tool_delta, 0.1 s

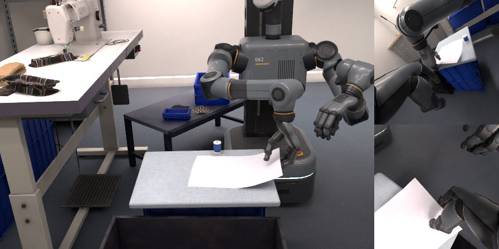R 245 598 1103, -59 80 -14, 81 58 -12, 17, tips 17 28 124, 25 60 125, 6 63 125, -14 61 121. L 435 542 1176, -12 99 -7, 86 14 50, 40, tips 17 -19 124, 26 -75 125, 6 -75 124, -15 -76 121. Camera 1102, -2 39 92, 100 5 0

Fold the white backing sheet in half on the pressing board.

R499497497500500500490t500505500i499493500m500495500r501494500 L500500500500500500501t500500500i500500500m500499500r500500500
